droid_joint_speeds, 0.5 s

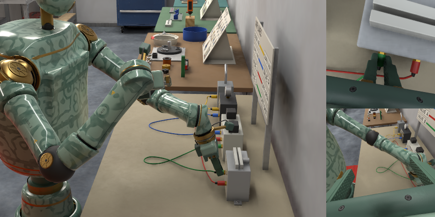R joints 59 36 -18 106 -100 111 -80, 429 -128 389, -14 90 -40, 97 21 13, 110. L joints 62 -1 -55 58 55 -101 88, 622 40 52, 37 8 -93, 20 -98 0, 14. Torso joints 341. Base. Camera 818 -1400 851, -24 90 -37, 97 26 0

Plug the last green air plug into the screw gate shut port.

[0.00, 0.00, 0.00, 0.00, 0.00, 0.00, 0.00, 0.00, 0.24, 0.13, -0.48, 0.02, 0.37, 0.17, 0.17, 0.79, 0.001, 0.000, 0.000, 0.000]
